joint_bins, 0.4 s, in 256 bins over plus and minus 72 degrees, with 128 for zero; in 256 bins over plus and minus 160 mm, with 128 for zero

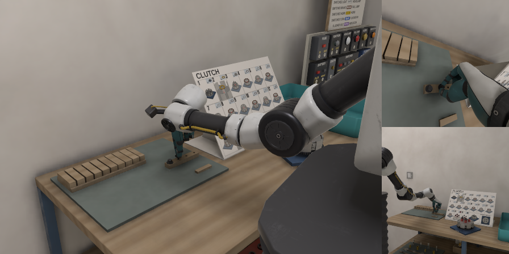R joints 37 5 49 -22 -58 46, 623 -342 49, 0 0 -100, 76 -65 0, 1, tips 15 34 124, 17 56 125, 7 44 63, -10 41 57, -22 41 51. Torso joints 439. Base. Camera 19 395 512, 56 -74 -37, -80 -60 -1

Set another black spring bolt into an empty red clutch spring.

112 133 166 126 100 139 0 128 128 128 128 128 128 128 129 128 128 129 127 128 129 128 128 128 128 128
